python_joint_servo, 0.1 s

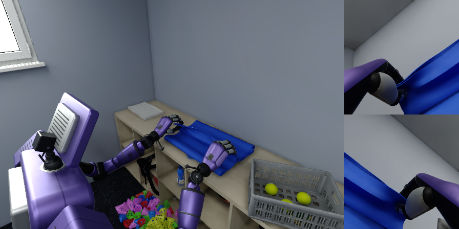R joints 48 14 -27 97 -42 -33 59, 1081 -223 928, 94 0 -35, 35 0 94, 4, tips 29 69 216, 37 100 220, 7 97 219, -22 93 212, -49 97 191. L joints 46 16 -24 97 -40 -30 59, 1081 267 928, 94 0 -33, -33 0 -94, 5, tips 28 -70 215, 36 -101 218, 7 -101 218, -22 -99 213, -48 -103 191. Torso joints 230. Camera 105 -878 1757, 55 71 -43, 77 -63 -4
right.servo_j([0.829, 0.247, -0.476, 1.690, -0.730, -0.580, 1.030])
right.gripper.move(0.004)
right.move_thumb(0.029, 0.069, 0.216)
right.move_index(0.037, 0.100, 0.220)
right.move_middle(0.007, 0.097, 0.219)
right.move_ring(-0.022, 0.093, 0.212)
right.move_little(-0.049, 0.097, 0.191)
left.servo_j([0.801, 0.284, -0.419, 1.700, -0.703, -0.521, 1.023])
left.gripper.move(0.005)
left.move_thumb(0.028, -0.070, 0.215)
left.move_index(0.036, -0.101, 0.218)
left.move_middle(0.007, -0.101, 0.218)
left.move_ring(-0.022, -0.099, 0.213)
left.move_little(-0.048, -0.103, 0.191)
torso.move(0.230)

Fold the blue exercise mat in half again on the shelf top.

right.servo_j([0.757, 0.243, -0.467, 1.735, -0.782, -0.577, 1.049])
right.gripper.move(0.000)
right.move_thumb(0.030, 0.093, 0.207)
right.move_index(0.036, 0.084, 0.214)
right.move_middle(0.008, 0.091, 0.216)
right.move_ring(-0.022, 0.094, 0.212)
left.servo_j([0.727, 0.279, -0.404, 1.747, -0.752, -0.515, 1.039])
left.gripper.move(0.000)
left.move_thumb(0.029, -0.088, 0.208)
left.move_index(0.035, -0.090, 0.214)
left.move_middle(0.007, -0.097, 0.216)
